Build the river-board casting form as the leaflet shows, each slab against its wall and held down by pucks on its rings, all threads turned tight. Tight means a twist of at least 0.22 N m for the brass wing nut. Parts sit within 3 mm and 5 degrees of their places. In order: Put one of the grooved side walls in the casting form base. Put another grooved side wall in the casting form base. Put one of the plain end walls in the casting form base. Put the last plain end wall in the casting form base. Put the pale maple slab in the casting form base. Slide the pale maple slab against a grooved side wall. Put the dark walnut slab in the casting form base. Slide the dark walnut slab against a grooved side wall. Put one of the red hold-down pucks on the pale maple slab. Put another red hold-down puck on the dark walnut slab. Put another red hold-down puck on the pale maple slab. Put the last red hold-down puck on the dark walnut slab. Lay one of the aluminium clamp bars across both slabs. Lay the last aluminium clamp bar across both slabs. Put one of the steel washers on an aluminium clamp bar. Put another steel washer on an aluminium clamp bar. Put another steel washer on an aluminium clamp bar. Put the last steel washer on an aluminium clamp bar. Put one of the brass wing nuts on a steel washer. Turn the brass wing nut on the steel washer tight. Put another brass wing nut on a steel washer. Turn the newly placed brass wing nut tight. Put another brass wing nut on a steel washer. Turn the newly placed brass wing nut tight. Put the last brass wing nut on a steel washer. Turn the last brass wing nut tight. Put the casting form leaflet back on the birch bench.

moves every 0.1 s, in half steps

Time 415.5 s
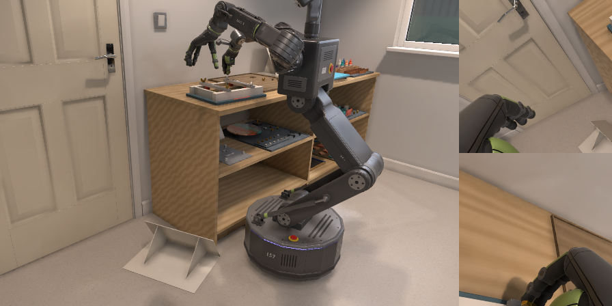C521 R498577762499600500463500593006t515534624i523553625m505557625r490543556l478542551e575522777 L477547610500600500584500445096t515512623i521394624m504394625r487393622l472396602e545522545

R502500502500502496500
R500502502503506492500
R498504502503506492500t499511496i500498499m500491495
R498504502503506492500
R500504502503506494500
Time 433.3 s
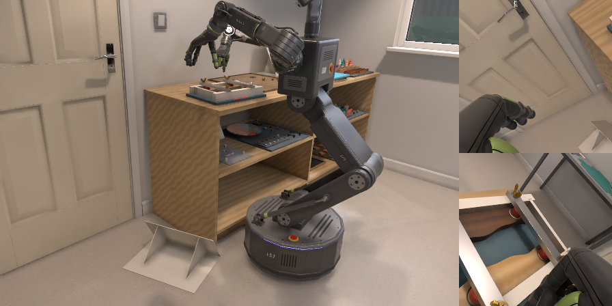C521 R494574764499600500463500407000t521544580i518545624m506543575r490540567l478539560e572537778 L477547610500600500583500445096t515512623i521394624m504394625r487393622l472396602e545522545

Re498498498
Le502496500
R502496500i500499500
hold
Ri500499500
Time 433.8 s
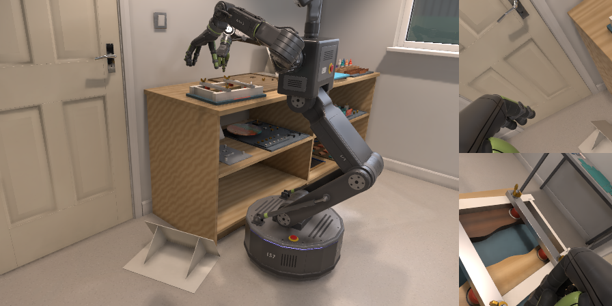C521 R494574764500600500463500407000t521544580i517546624m506543575r490540567l478539560e572536778 L477547611500600500583500445096t515512623i521394624m504394625r487393622l472396602e545522545

Ri500501500
Ri500502501
Rt500501507i499510503m500500504
Rt498493527i498528505m499502520r500499513l500498505
Rt496470542i499543503m498522541r499508537l500501526
Rt495447535i503548498m498555545r497544554l497525546
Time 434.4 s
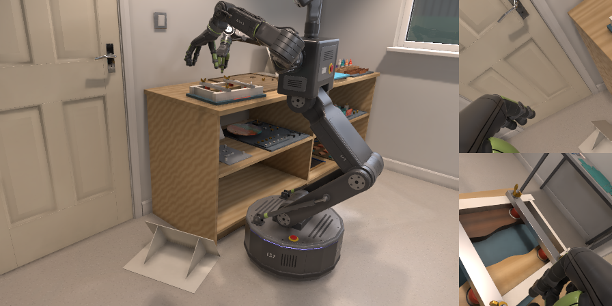C521 R494574764500600500463500407020t518530615i516577629m505552606r489540592l479536576e572536778 L477547610500600500584500445096t515512623i521394624m504394625r487393622l472396602e545522545

Rt496453518i503532497m499553530r497561542l493555541
Rt498470502i502521496m500538510r499553518l492561518
Rt499488498i503508498m500519500r500525501l497544496
Rr500514498l501515494
Rl501508496
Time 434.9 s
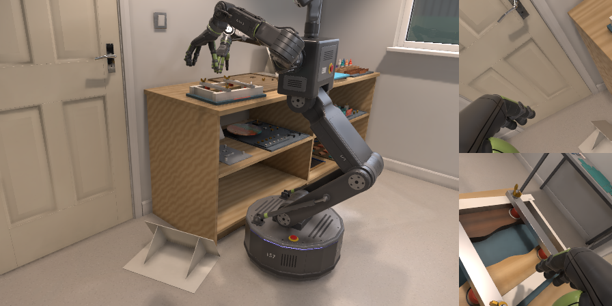C521 R493574764500600500463500407096t515488623i521605624m504606626r488603622l472601604e572536778 L477547610500600500584500445096t515512623i521394624m504394625r487393622l472396602e545522545

R504500500t500505501i500495501m500494500r500496499l501495503
R516504498499496494500t500511501i500486501m500488500r500490499
R528508497495494487500t500514501i500486501r500489500
R532512497494492485500i500493500m500495500r500496500l500497501
R534514498496492485500t500512501i500497501m500497500r500495500l500496502
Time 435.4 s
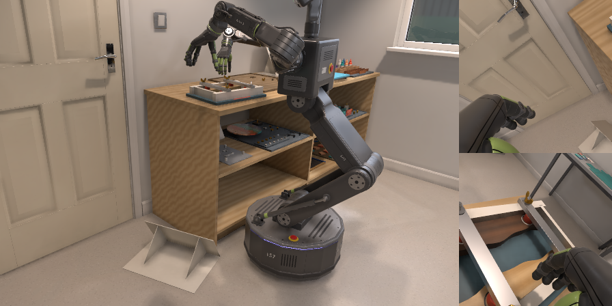C521 R499577763508600497468500405076t515502624i521591626m504595626r488594622l472595607e572537778 L477547610500600500584500445096t515512623i521394624m504394625r487393622l472396602e545522545

R526518497497494490500t500503500i500498500m500496500r500496500
R516522498499496494500m500495500r500496500
R508520499498498496500t500508500i500498500m500498500
R504516498t501524498i500490500m500495499
R502510500t500498500i500500499m500499500
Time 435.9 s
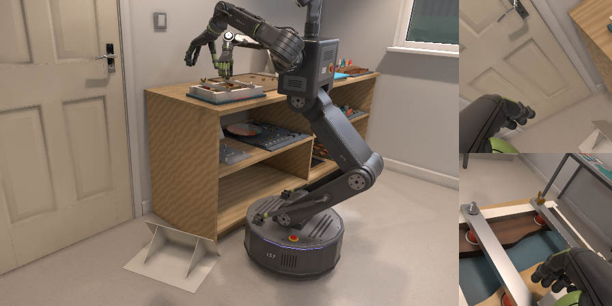C521 R502582762514599496470500405052t515519624i521584626m504589625r488590622l472592608e572540778 L476547610500600500583500445096t515512623i521394624m504394625r487393622l472396602e545522545

Ri500502499
hold
R504498500
hold
R502498500
Rt500507500r500493500
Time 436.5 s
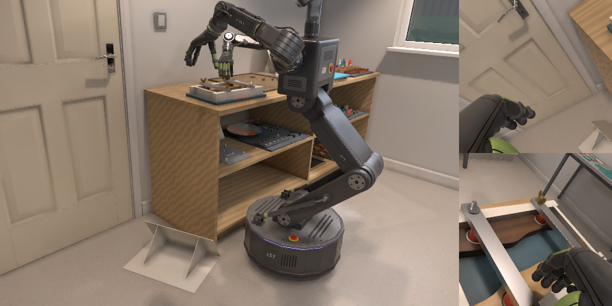C521 R503582763513599496470500405069t515505625i521589625m504589626r488590622l472592608e573540779 L477547610500600500584500445096t515512623i521394624m504394625r487393622l472396602e545522545

Rt500523500r499485500
Rt499529500r497485501
Rt500527499r498487500
Rt501520498r500487500
Rr501487499
